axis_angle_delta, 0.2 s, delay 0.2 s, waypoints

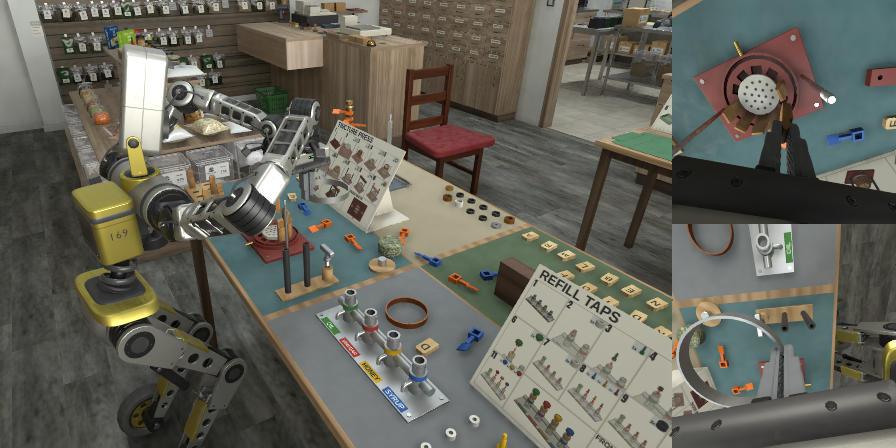R 318 -377 299, 0 0 -100, -100 4 0, 3. L 434 -51 164, 0 0 -100, 72 69 0, 8. Base. Camera -343 -1265 817, 57 67 -48, 76 -65 0

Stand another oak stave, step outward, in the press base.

right position: 0.0 0.1 0.1; rotation: 0.94 0.24 0.23 0.2; gripper: 0.0
left position: -0.1 0.0 -4.4; rotation: 0.27 -0.83 -0.49 0.1; gripper: 0.0
